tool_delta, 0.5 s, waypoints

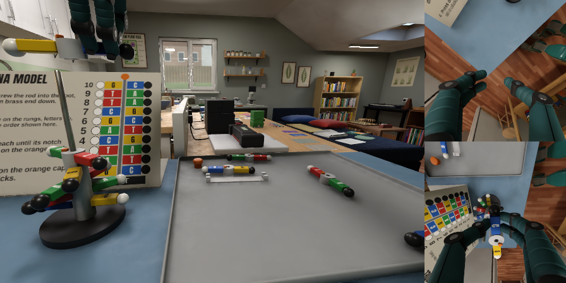R -130 -56 251, -14 99 -1, 16 1 -99, 11, tips 0 -14 145, 12 13 147, -12 14 146. L -449 -75 100, 0 100 -1, 75 0 -66, 30, tips 0 24 145, 12 -23 147, -12 -23 147. Base. Head -24 15. Camera 216, 0 26 97, 100 0 0

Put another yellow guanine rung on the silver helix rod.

R461464511496502500489t500524487i500480491m500480491 L500500500500500500501t500500500i500499500m500500500 B500500500
